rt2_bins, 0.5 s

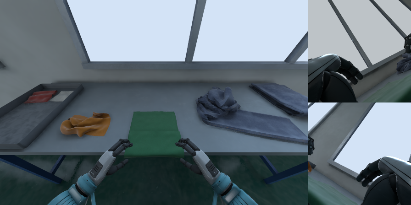R 376 -113 64, 61 56 -56, 55 22 81, 62, tips 15 9 125, 22 85 125, 4 85 125. L 374 111 64, 61 -56 -56, -55 22 -81, 60, tips 15 -9 124, 21 -84 125, 4 -84 125. Base. Head 0 40. Camera 182 0 500, 77 0 -64, 0 -100 0

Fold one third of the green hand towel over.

0 126 128 96 132 109 110 49 128 123 128 128 132 128 128 132 128 127 128 95 124 109 145 50 128 132 128 128 124 128 128 123 128 128 128 128 128 128
